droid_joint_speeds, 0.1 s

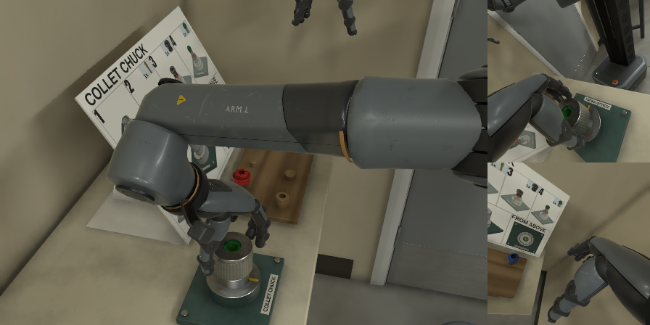R joints 89 50 -57 88 -112 87 -126, 606 -34 250, 0 0 -100, 100 0 0, 96, tips 17 -13 122, 29 106 124, 6 107 125, -18 107 121. L joints 98 87 -113 74 150 -87 -112, 493 457 89, 0 0 -100, 24 97 0, 73, tips 17 -2 124, 28 -91 125, 6 -91 125, -13 -40 67. Torso joints 568. Camera 212 841 588, 46 -67 -59, -83 -56 -1

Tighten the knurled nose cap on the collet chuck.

[0.00, 0.00, 0.00, 0.00, 0.00, 0.00, 0.00, 0.00, 0.000, 0.000, 0.000, 0.000, 0.000, 0.000, 0.000, 0.000, 0.000, 0.000, 0.000, 0.000, 0.11, 0.45, -0.02, 0.48, -0.04, 0.68, 0.97, 0.24, 0.000, 0.000, 0.000, 0.000, 0.000, 0.000, 0.000, 0.000, 0.000, 0.000, 0.000, 0.000, 0.000]
